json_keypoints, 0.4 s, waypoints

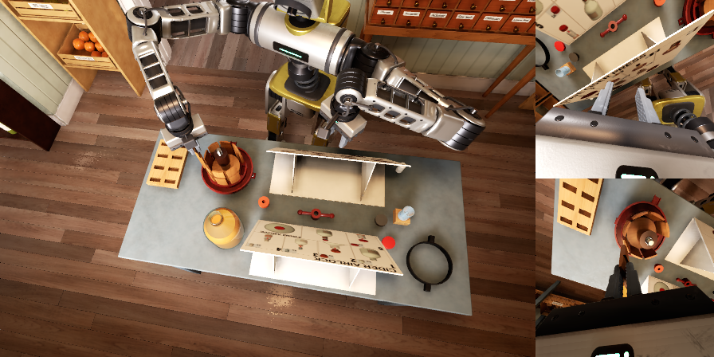R 478 -130 1120, 0 0 -100, -84 54 0, 8. L 280 234 1182, 0 1 -100, -38 -93 -1, 40. Base. Camera 716 323 1922, -30 -24 -92, -50 86 -7
{"right": {"points": [477.6, -129.8, 1239.9, 489.6, -137.6, 1119.9, 466.2, -122.6, 1119.8]}, "left": {"points": [279.5, 233.5, 1301.6, 268.2, 206.8, 1181.4, 290.8, 262.1, 1181.8]}, "base": [0.0, 0.0, 0.000]}

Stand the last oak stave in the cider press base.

{"right": {"points": [446.5, -59.9, 1241.9, 452.8, -68.3, 1122.0, 441.0, -52.1, 1121.9]}, "left": {"points": [279.6, 233.9, 1301.6, 268.2, 207.1, 1181.4, 290.9, 262.3, 1181.8]}, "base": [-0.1, 0.0, 0.000]}
